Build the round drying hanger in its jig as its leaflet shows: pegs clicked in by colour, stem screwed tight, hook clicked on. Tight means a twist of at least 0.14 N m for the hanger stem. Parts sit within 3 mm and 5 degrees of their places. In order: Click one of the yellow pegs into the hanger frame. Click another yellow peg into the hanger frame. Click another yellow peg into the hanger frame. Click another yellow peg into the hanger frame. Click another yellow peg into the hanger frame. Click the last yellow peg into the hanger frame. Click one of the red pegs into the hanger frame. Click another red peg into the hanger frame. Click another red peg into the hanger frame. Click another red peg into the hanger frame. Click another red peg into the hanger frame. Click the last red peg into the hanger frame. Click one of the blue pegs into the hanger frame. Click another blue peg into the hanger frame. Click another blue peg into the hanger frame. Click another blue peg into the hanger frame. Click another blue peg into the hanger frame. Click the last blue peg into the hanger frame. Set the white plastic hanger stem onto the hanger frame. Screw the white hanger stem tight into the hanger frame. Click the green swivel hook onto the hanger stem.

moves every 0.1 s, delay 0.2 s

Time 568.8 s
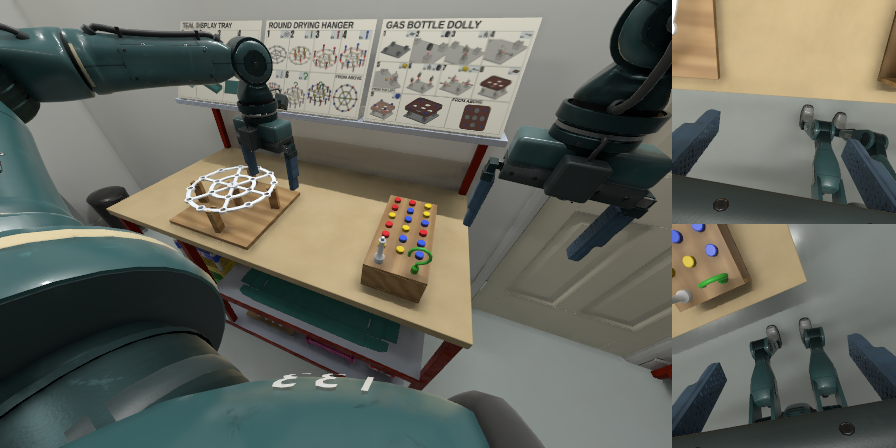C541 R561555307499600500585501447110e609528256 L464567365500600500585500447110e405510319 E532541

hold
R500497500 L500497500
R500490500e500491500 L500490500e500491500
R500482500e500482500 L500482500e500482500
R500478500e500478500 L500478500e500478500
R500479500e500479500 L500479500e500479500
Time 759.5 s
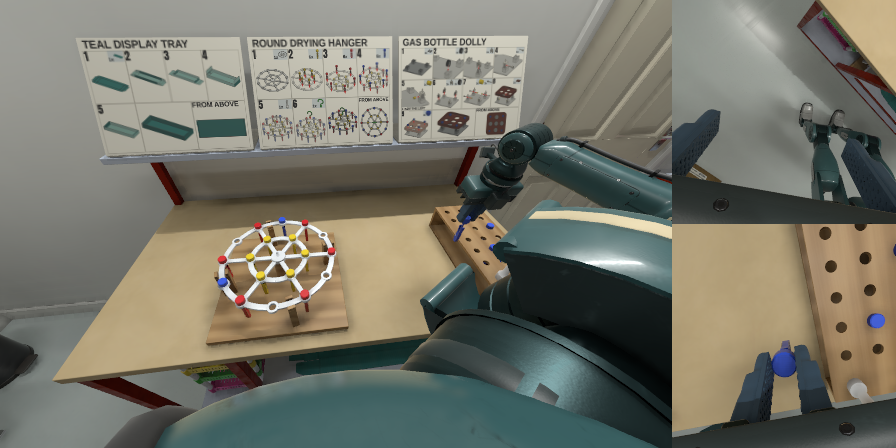C542 R580595364497598520599501511021e617550287 L363567247500600500580500561110e385509175 E463542

R445501508
R444502506
R443501507
R444500508
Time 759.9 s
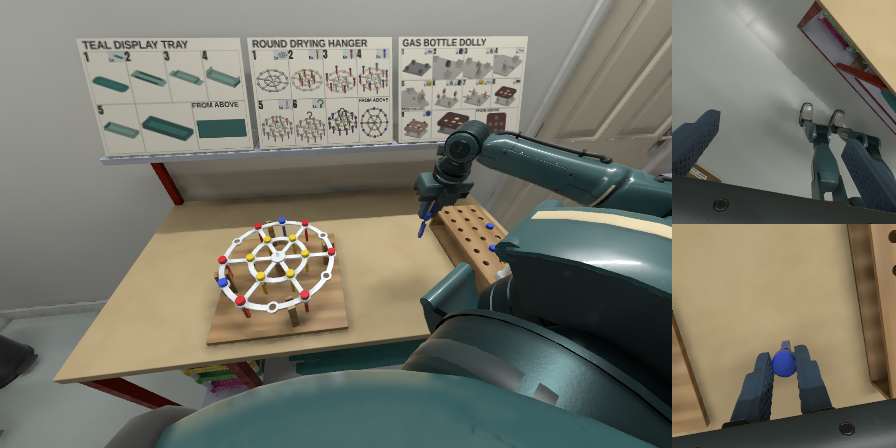C542 R557596368497598520599501511021e612546304 L363567247500600500580500561110e385509175 E463542

R444500509
R444501509
R445501509
R446501509
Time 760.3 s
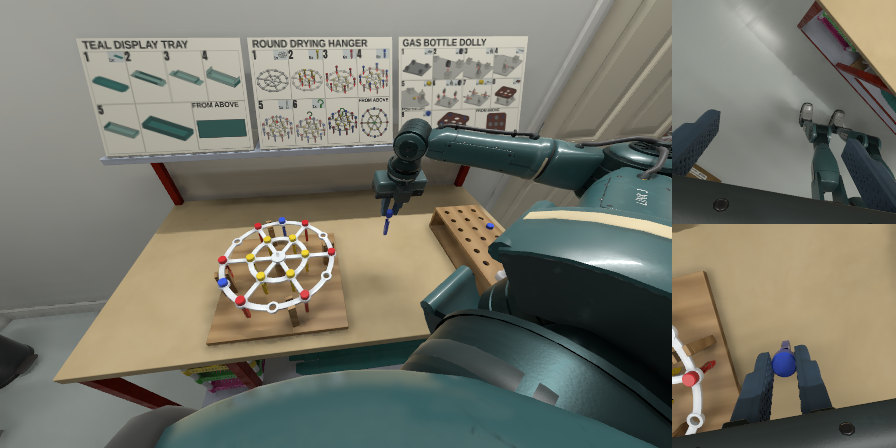C542 R530596372497598520599501511021e595540328 L363567247500600500580500561110e385509175 E463542

R445500509e453491530
R445499508e452490526
R452501507e456494520
R462506507e464498514
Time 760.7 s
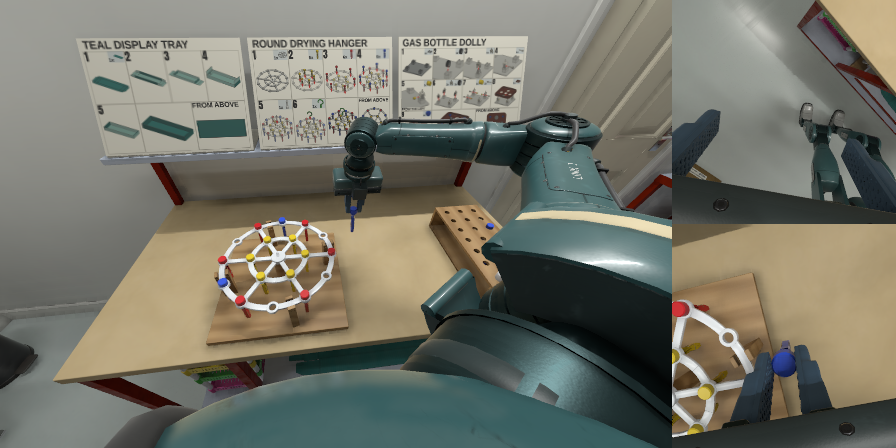C542 R509597375497598520599501511021e580537338 L363567247500600500580500561110e385509175 E463542

R475511505
R486512502
R494508500
hold
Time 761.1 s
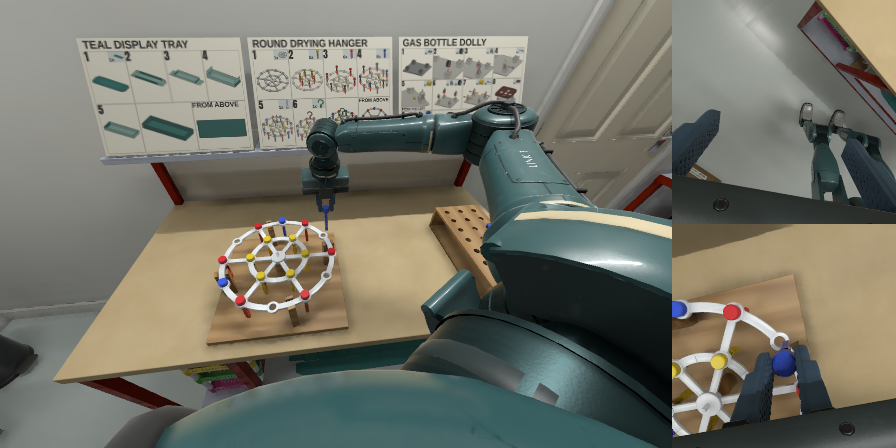C542 R491600378497598520599501511021e563536345 L363567247500600500580500561110e385509175 E463542

hold
hold
R500503499
R500505498
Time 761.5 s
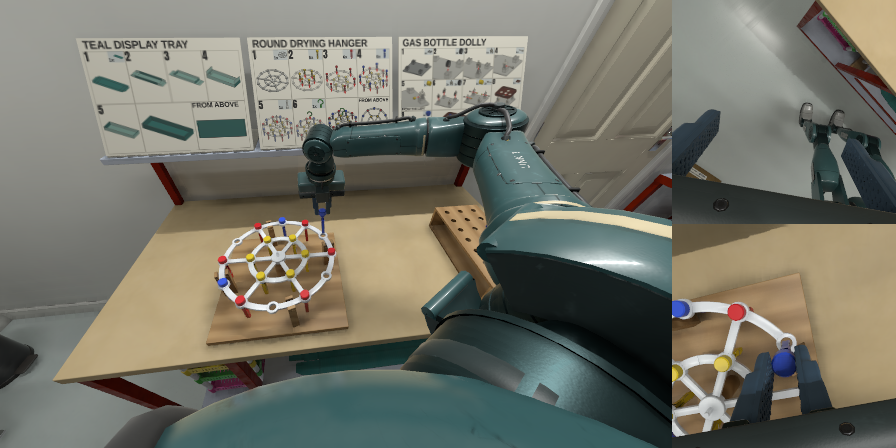C542 R490601378497598520599501511021e563536346 L363567247500600500580500561110e385509175 E463542

R500508498
R500511499
R499518501
R499524502
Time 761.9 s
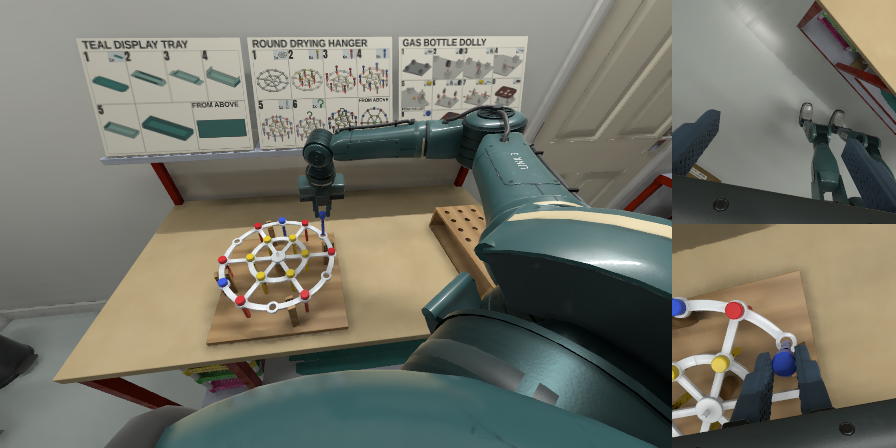C542 R490604377497598520599501511021e563537346 L363567247500600500580500561110e385509175 E463542

R499527502
R499526502
R499524502e493506502
R499525502
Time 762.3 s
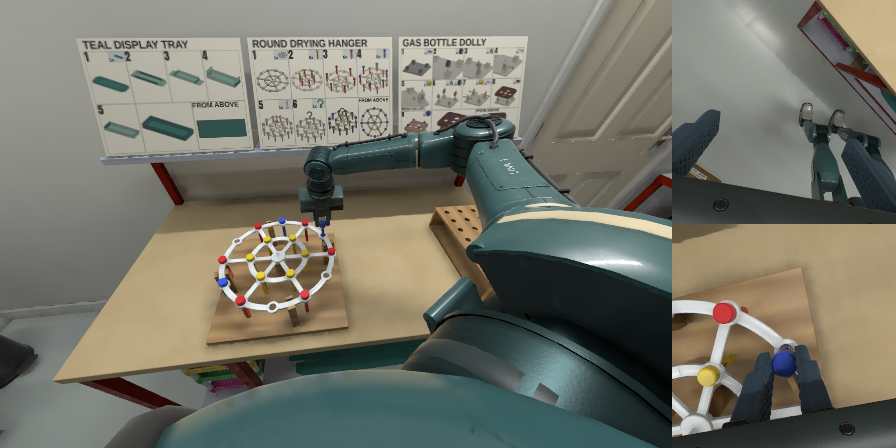C542 R490613378497598520599501511021e561541346 L363567247500600500580500561110e385509176 E463542

R500524503
R500522502
R500518501
R500517501
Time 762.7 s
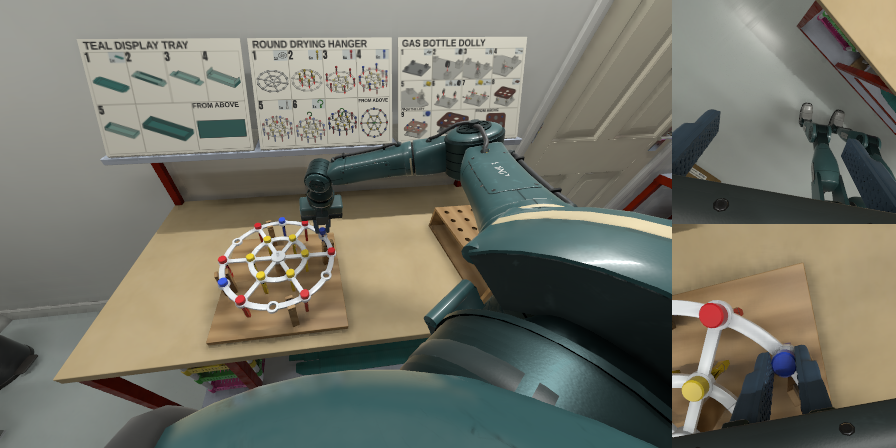C542 R489620379497598521599501511021e559543347 L363567247500600500580500561110e385509176 E463542

hold
hold
R500504502
R500498502
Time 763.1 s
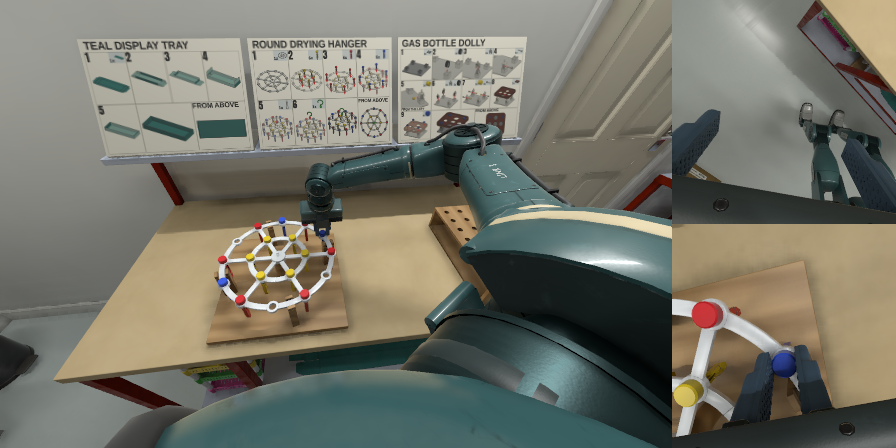C542 R490622379497598521599501511021e559544348 L363567247500600500580500561110e385509176 E463542

R500496502
hold
R500497502
hold
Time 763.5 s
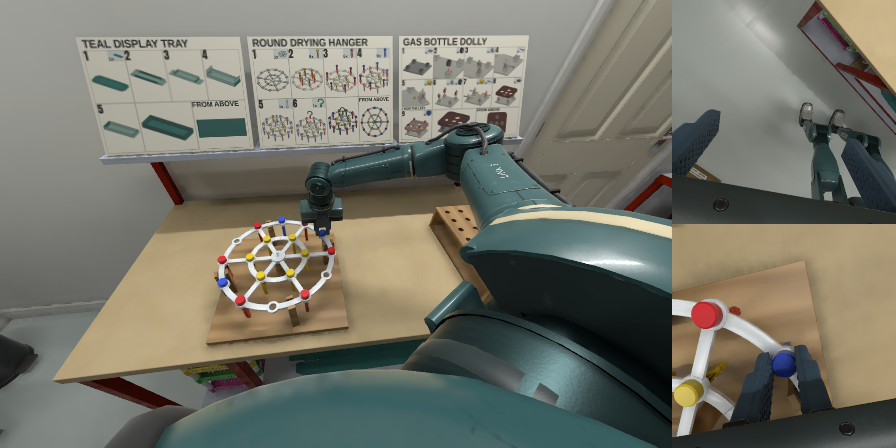C542 R490621378497598520599501511021e559543347 L363567247500600500580500561110e385509175 E463542

R500499502
R500500502
R500502502501500500515
R501501502501500500511
hold
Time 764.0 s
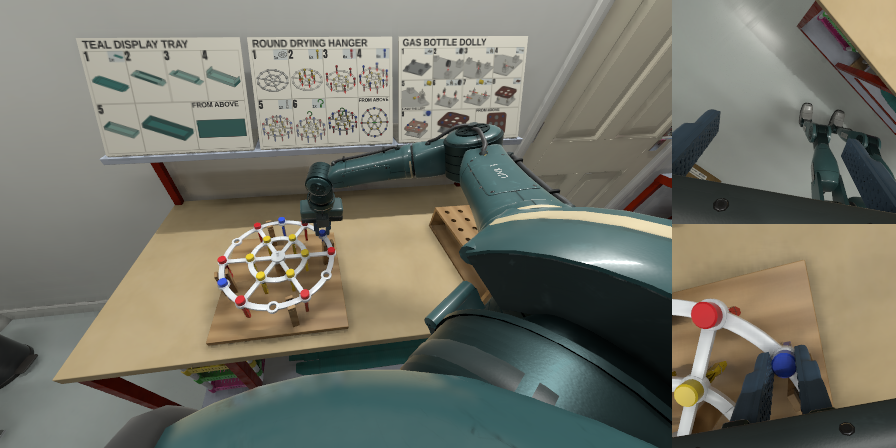C542 R490622378497598520599501511021e559544347 L363567247500600500580500561110e385509176 E463542

hold
hold
hold
hold
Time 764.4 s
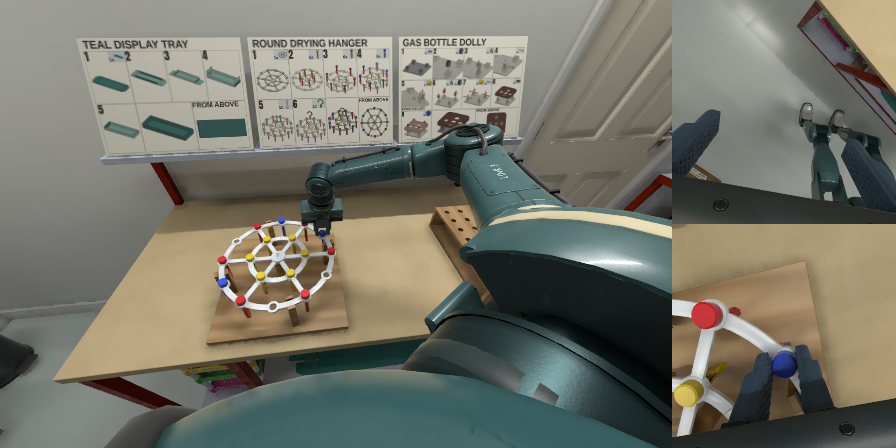C542 R490622378496598521599501511031e559544347 L363567247500600500580500561110e385509175 E463542

hold
R499498500
R499491500
R500480500500501500504
R504466499500503500500
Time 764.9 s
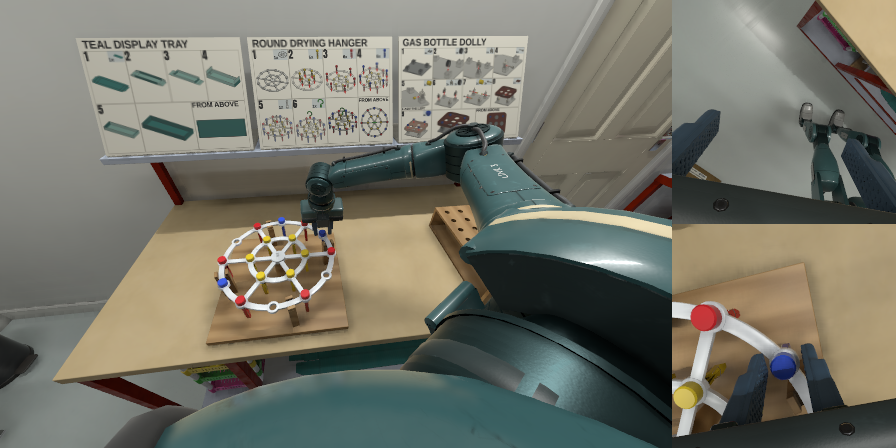C542 R490621378497598521599501511032e559544347 L363567247500600500580500561110e385509175 E463542

R509456499500504500500e511483497
R519454498500505500500e522482493
R529458497500505500500e530484489
R543474495499505499500e540496484
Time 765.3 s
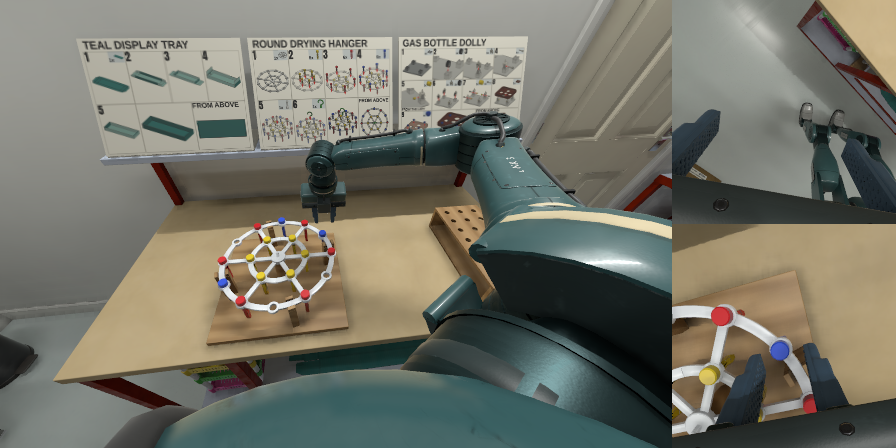C542 R492606378497598521600501507036e563540346 L363567247500600500580500561110e385509175 E463542

R552488493499505499500e546504479
R556498493500505500500e547505474
R556500494500505500500
R555499495499504499500
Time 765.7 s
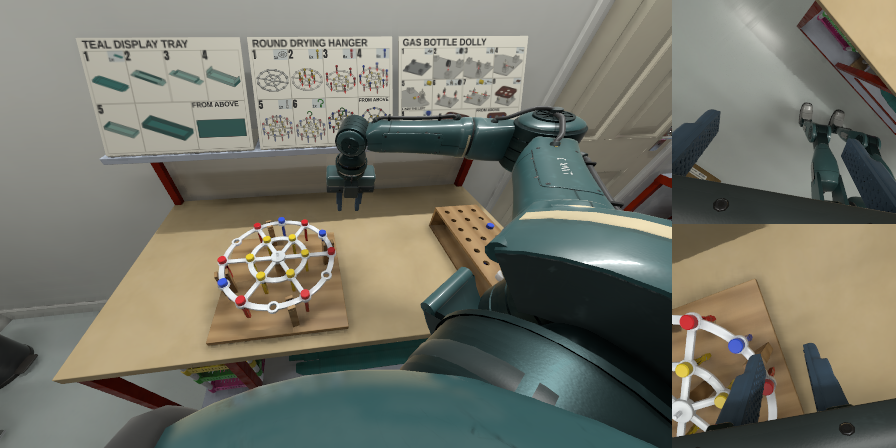C542 R511596375499598521600501499036e579536339 L363567247500600500580500561110e385509175 E463542

R555499496499504499500
R555500495500505500500
R554501493500505500500
R555501493500505499500
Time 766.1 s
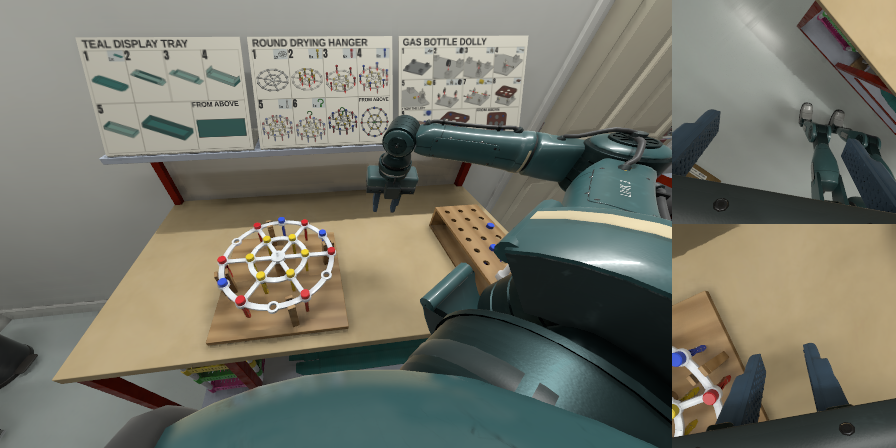C542 R535596373500598521600501493036e597540325 L363567247500600500580500561110e385509175 E463542

R555501493500505499500
R556500493500505500500
R557500492500505500500
R557501493500505499500e514511462
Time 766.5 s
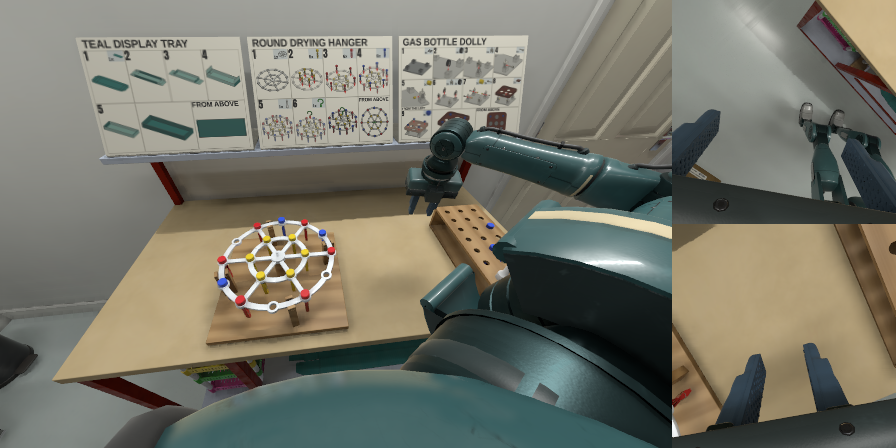C542 R562596370502598521599501485036e612546304 L363567247500600500580500561110e385509175 E463542

R556501494500505499500e510512466
R555501495500505500500
R555501494500505500500
R557501493500505499500
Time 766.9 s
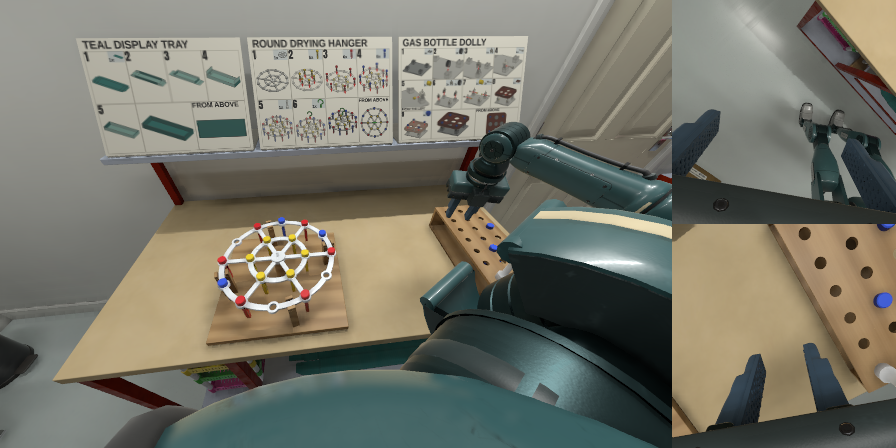C542 R586596367503598521597501478036e617551288 L363567247500600500580500561110e385509175 E463542

R558501492500505499500
R556502493500505500500e502503482
R554504495500505500500e501504487
R548516499500505499500e500504494
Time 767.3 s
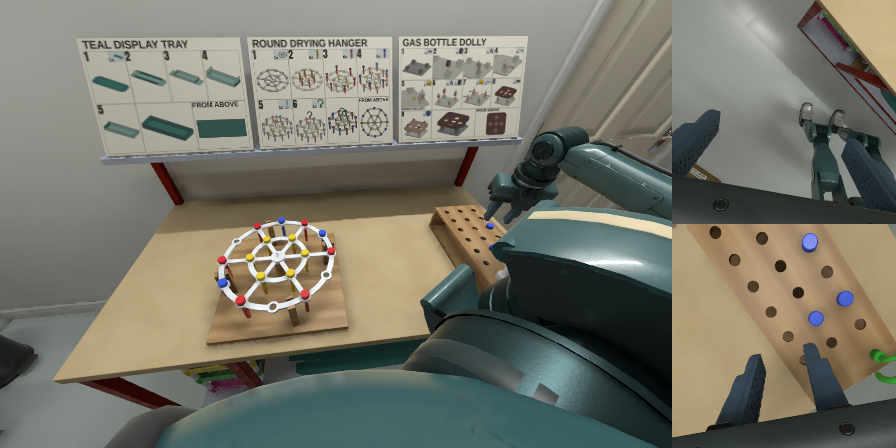C542 R608597364505598520596501471036e618551280 L363567247500600500580500561110e385509175 E463542

R541530503500505499500e499506502
R526540506500505500500e498508506
R512542507500504500500e498507510
R504534507500504499500e498505510
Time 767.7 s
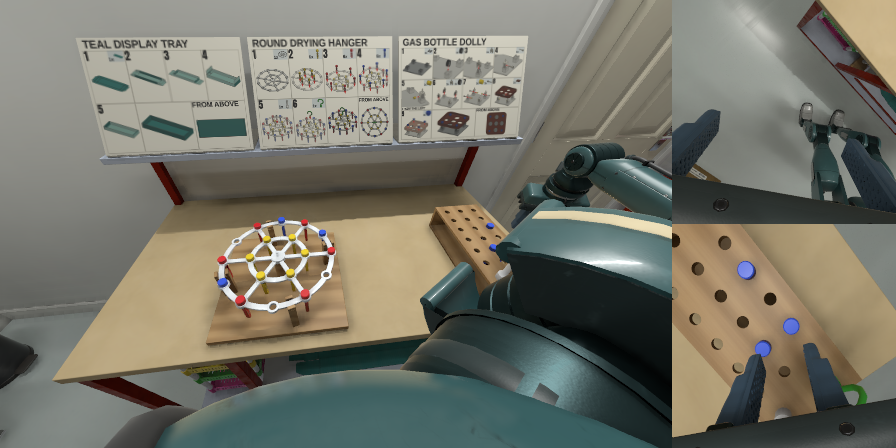C542 R628608364506598520593502464036e618554278 L363567247500600500580500561110e385509175 E463542

R501521506500503499500e498504507
R500509503
hold
hold
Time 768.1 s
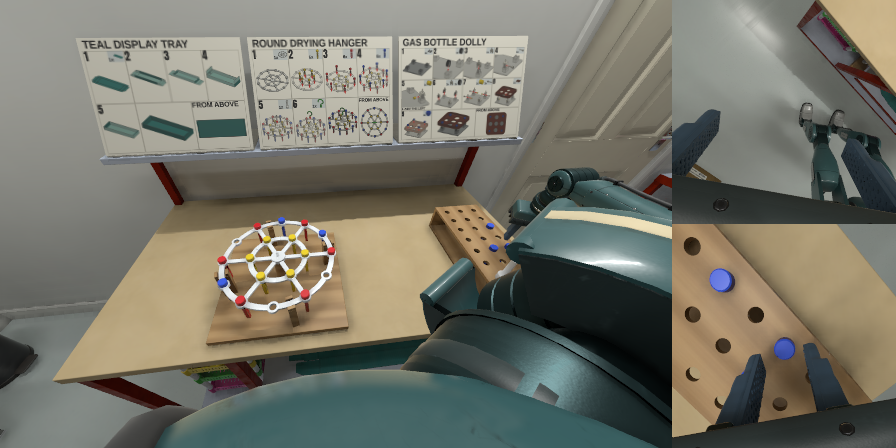C542 R629618366508598519592501460036e617556282 L363567247500600500580500561110e385509175 E463542

hold
R501511501
R501521502
R501519503
R500512502
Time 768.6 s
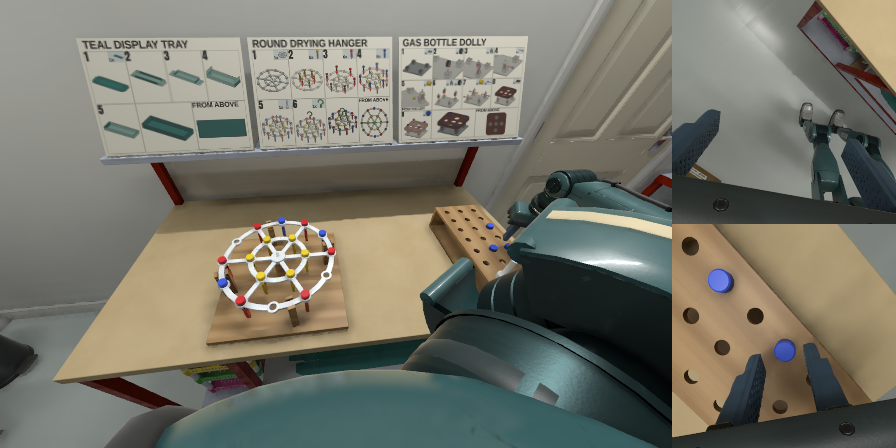C542 R630620366508598519592501460036e617556282 L363567247500600500580500561110e385509175 E463542

hold
hold
R500500500
R500500500500500500465
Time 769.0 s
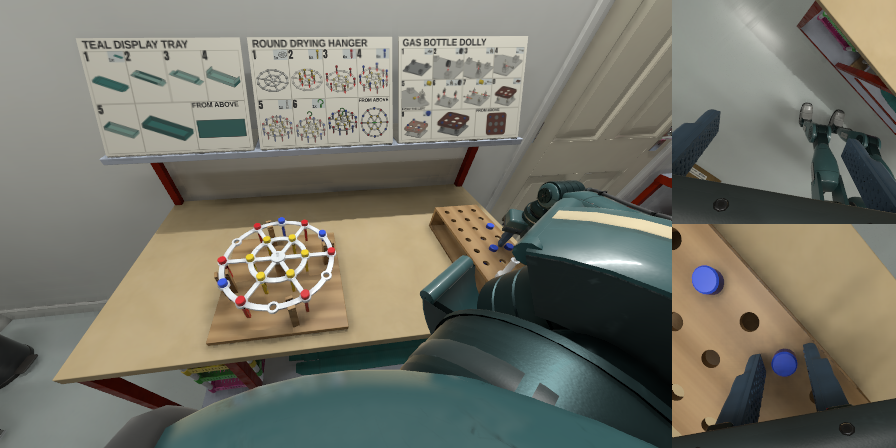C542 R630626367508598519592501460036e617557284 L363567247500600500580500561110e385509175 E463542

hold
R500500500
hold
hold
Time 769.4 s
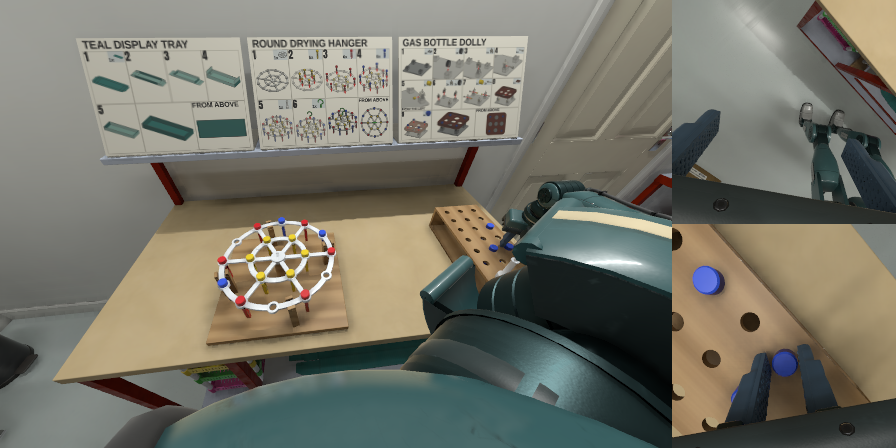C542 R630626367508598519592501460021e617557284 L363567247500600500580500561110e385509175 E463542

hold
R500495500
R500485501
R499473501
R498464501e501496497
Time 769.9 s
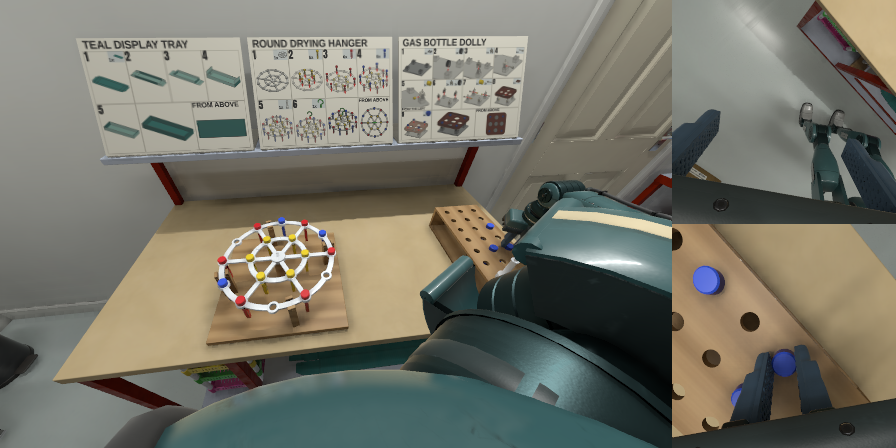C542 R630625367508598519592501460021e617557283 L363567247500600500580500561110e385509175 E463542

R498459500
R499459499
R491462497
R475469494
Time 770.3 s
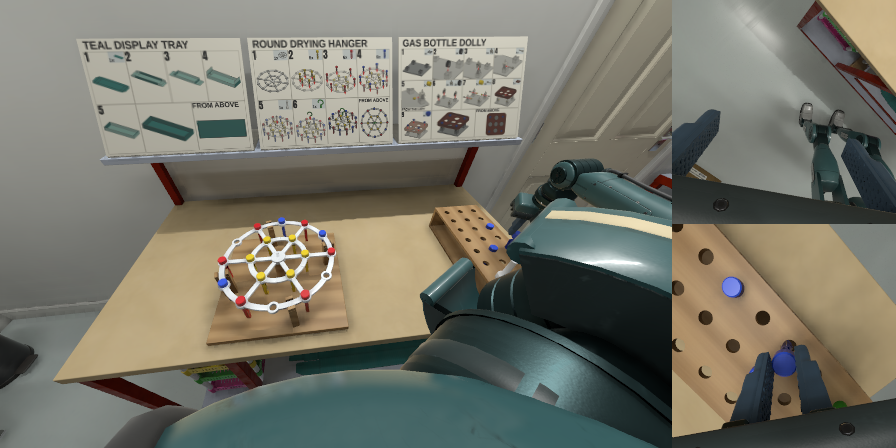C542 R629611367508598519592501460021e618555282 L363567247500600500580500561110e385509175 E463542

R461479491
R454490489e501502492
R450498488e500504496
R447500489e500502500
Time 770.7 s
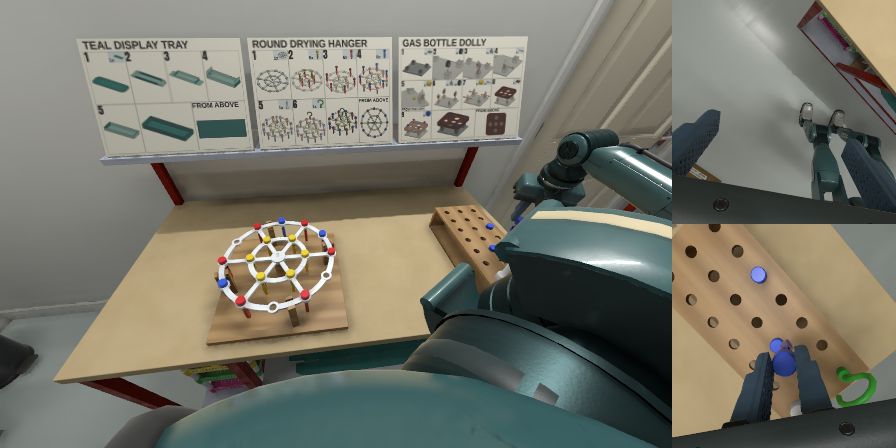C542 R620598365508598520592500460021e618552280 L363567247500600500580500561110e385509175 E463542

R445500489e499501506
R445501489
R444502489
R444502489
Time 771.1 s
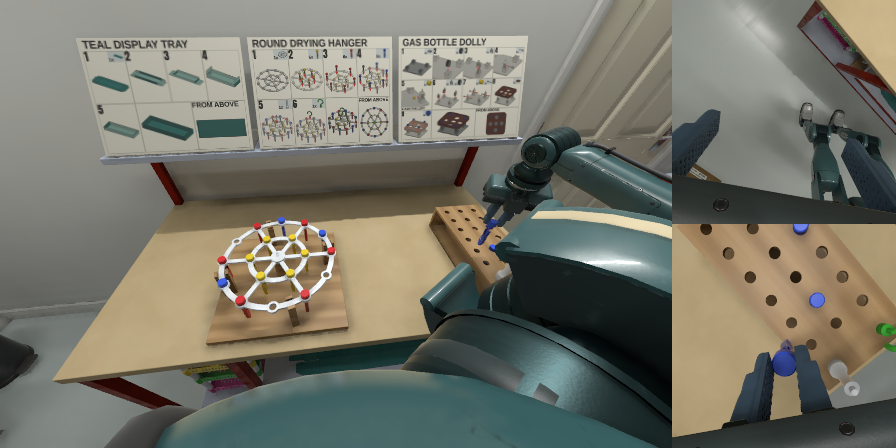C542 R597596360508598519592500460021e618552280 L363567247500600500580500561110e385509175 E463542

R444502490e496497525
R445502490e493497531
R445501490e490494536
R445500489e487491540
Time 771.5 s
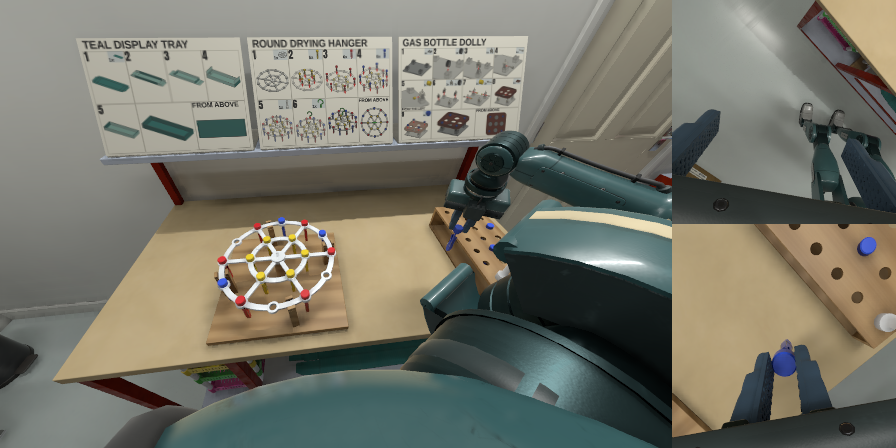C542 R571597355508598519592500460021e616550292 L363567247500600500580500561110e385509175 E463542

R446499490
R447501490
R447500490
R446498490
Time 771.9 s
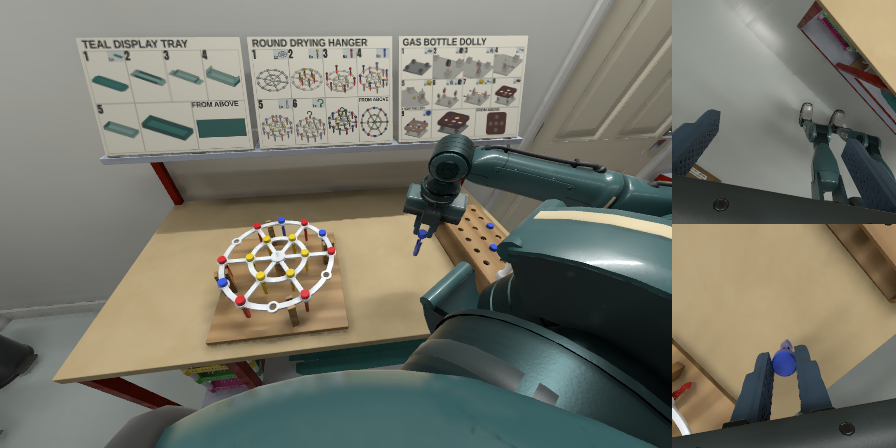C542 R547597351508598519592500460021e609545311 L363567247500600500580500561110e385509175 E463542

R446497490
R445498489e453482544
R445499489
R443499490
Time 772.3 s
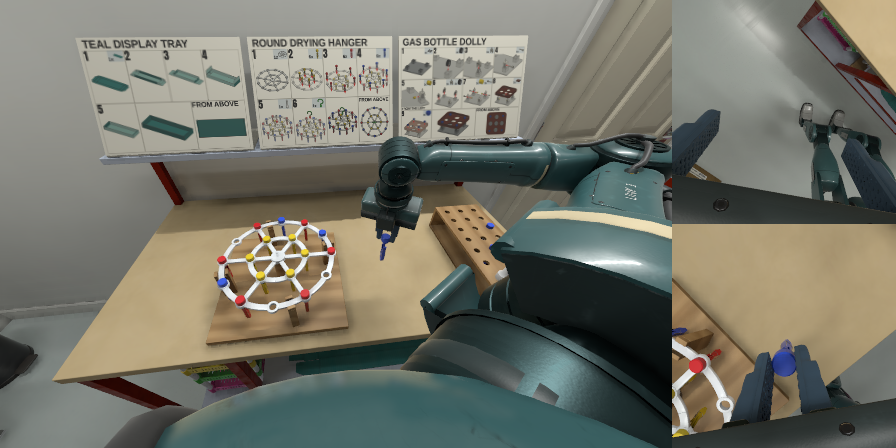C542 R527596347508598519592500460021e596540326 L363567247500600500580500561110e385509175 E463542

R448502490
R455505491
R468509493e463496512
R481512495
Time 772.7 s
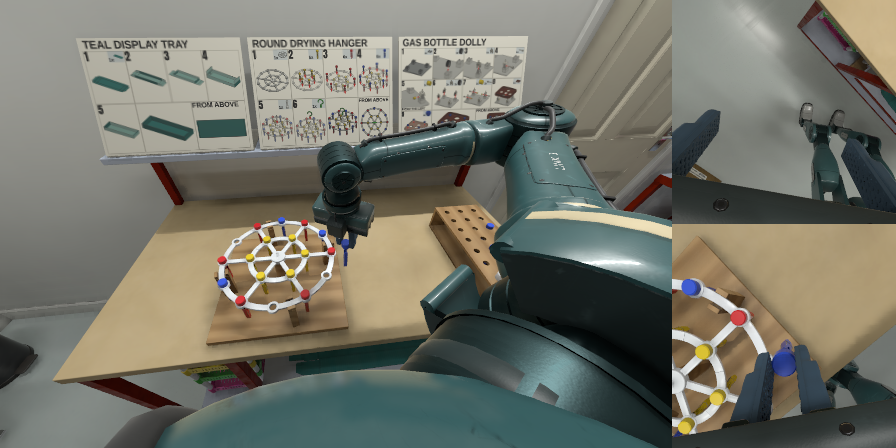C542 R501597342508598519592500460021e568534344 L363567247500600500580500561110e385509175 E463542

R491511498
hold
R500502500
hold
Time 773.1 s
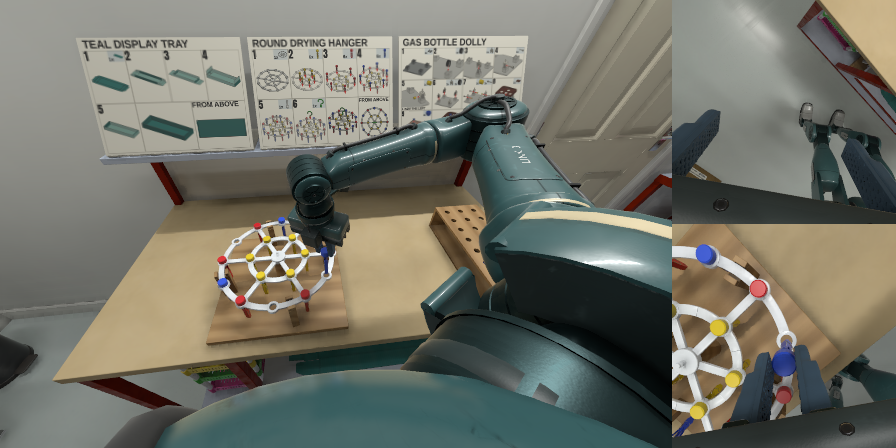C542 R494601340508598519592501460021e561534346 L363567247500600500580500561110e385509175 E463542

hold
R501505500
R502511501
R501518502
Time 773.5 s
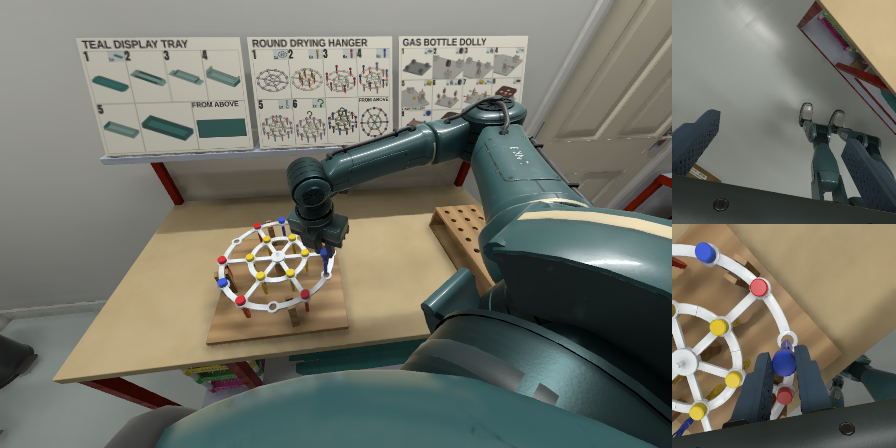C542 R494601340508598519592501460021e561534346 L363567247500600500580500561110e385509175 E463542

R500524502
R500528502
R500527503
R501525502
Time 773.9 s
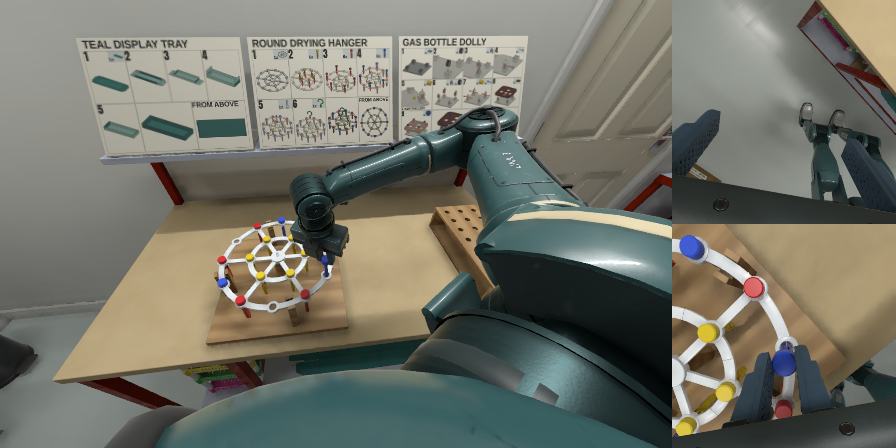C542 R494610341508598519592500460021e561537346 L363567247500600500580500561110e385509175 E463542

R502525502
R502524503
R501521503e495506501
R501516503e495503501
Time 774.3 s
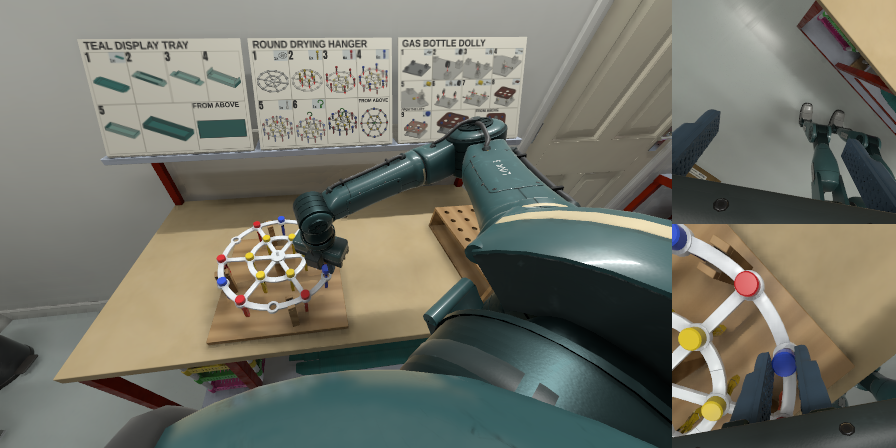C542 R494619341507598519592501460021e559542347 L363567247500600500580500561110e385509176 E463542

R501513502
hold
R500509502
R500503502
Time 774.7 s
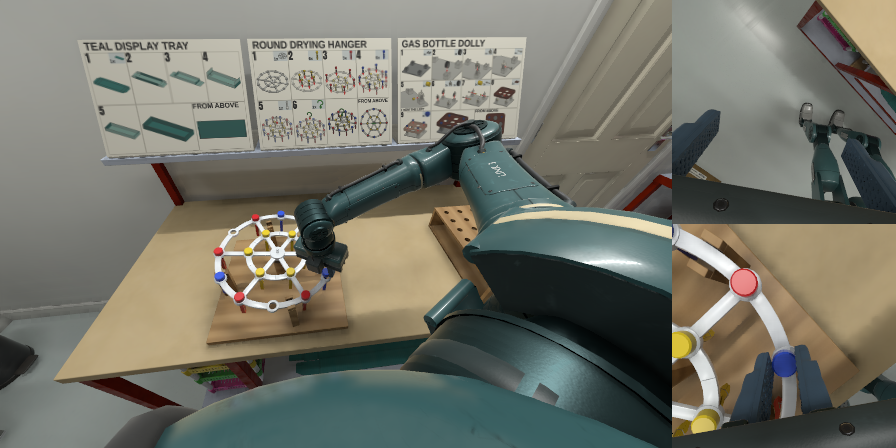C542 R494622342507598520592502460021e558542348 L363567247500600500580500561110e385509176 E463542

R500498502
R500497502
hold
hold
